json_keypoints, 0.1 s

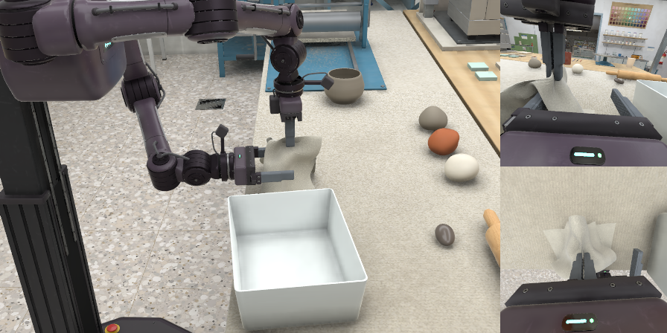R 500 83 118, 0 0 -100, 10 -100 0, 2. L 492 26 88, 100 10 0, 10 -99 2, 109. Camera 516 -1153 721, -8 88 -48, 100 7 -5
{"right": {"points": [500.1, 82.8, 237.7, 499.3, 93.8, 117.7, 501.5, 71.7, 117.7]}, "left": {"points": [372.6, 14.3, 87.9, 498.4, -37.7, 89.0, 485.7, 90.2, 86.6]}}

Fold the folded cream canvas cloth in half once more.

{"right": {"points": [500.0, 83.4, 248.0, 499.3, 93.2, 128.0, 501.3, 73.3, 128.0]}, "left": {"points": [372.9, 15.4, 99.9, 498.6, -36.7, 101.1, 485.9, 91.2, 99.0]}}
